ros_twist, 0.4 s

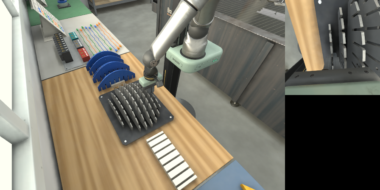R 179 -412 58, 0 0 -100, 1 -100 0, 4. Base. Camera 662 -721 674, -59 32 -74, 49 87 -2

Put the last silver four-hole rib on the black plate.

twist: {linear: {x: 0.000, y: 0.000, z: 0.000}, angular: {x: 0.00, y: 0.00, z: 0.00}}
gripper: {position: 0.015}
cmd_vel: {linear: {x: 0.000, y: 0.000}, angular: {z: 0.000}}
